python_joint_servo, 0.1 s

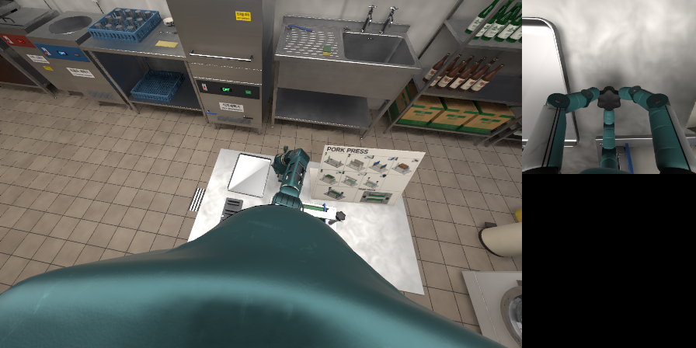R joints 10 28 53 39 -69 101, 557 -18 34, 0 -1 -100, -53 -85 1, 33, tips 0 -25 153, 22 13 153, -21 12 153. Torso joints 838. Base. Camera 94 11 865, 47 8 -88, 17 -99 0
arm.servo_j([0.173, 0.496, 0.926, 0.684, -1.211, 1.771])
arm.gripper.move(0.033)
arm.move_thumb(0.000, -0.025, 0.153)
arm.move_index(0.022, 0.013, 0.153)
arm.move_middle(-0.021, 0.012, 0.153)
torso.move(0.838)
base.move(0.000, 0.000, 0.000)

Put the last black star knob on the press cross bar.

arm.gripper.move(0.016)
arm.move_thumb(0.000, -0.014, 0.149)
arm.move_index(0.012, 0.007, 0.148)
arm.move_middle(-0.008, 0.004, 0.147)
